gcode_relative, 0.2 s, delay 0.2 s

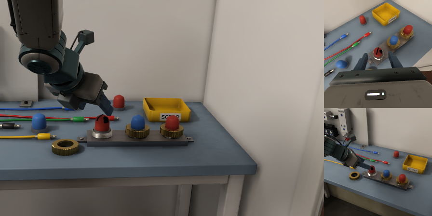R 664 3 97, 73 -9 -68, -11 -99 1, 61. Camera -48 -341 375, 91 24 -33, 28 -95 9

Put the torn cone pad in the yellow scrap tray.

G91 G1 X0.0 Y0.0 Z0.0 A0.0 B0.0 C0.0 S57.7
